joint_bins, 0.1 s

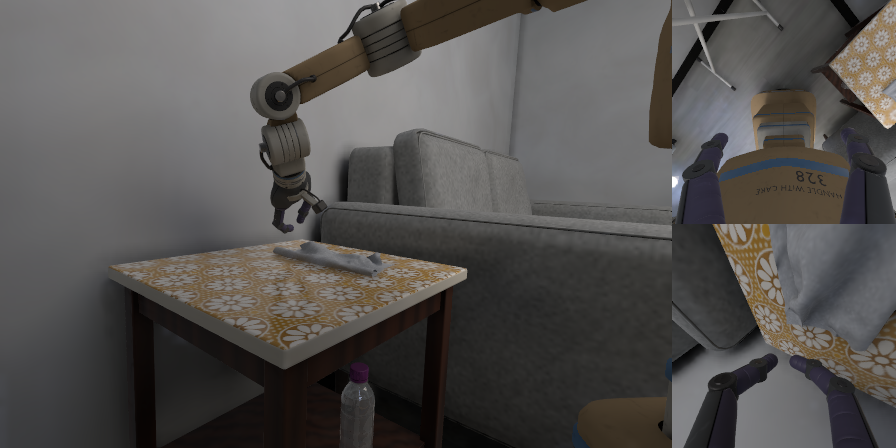R joints 94 52 -117 63 -77 -36 67, 402 -690 562, -6 -75 -65, 71 43 -56, 13, tips 0 -15 146, 0 14 146. L joints 170 -11 -104 83 -67 70 -79, 284 -10 919, 0 0 -100, 0 -100 0, 126, tips 0 75 146, 0 -74 147. Torso joints 208. Camera 386 98 650, -9 -99 -11, -100 9 3

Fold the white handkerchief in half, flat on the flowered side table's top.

130 131 133 125 126 134 132 25 128 128 128 128 128 128 128 128 128 128 128 128 128 255 128 128 128 128 128 128 128
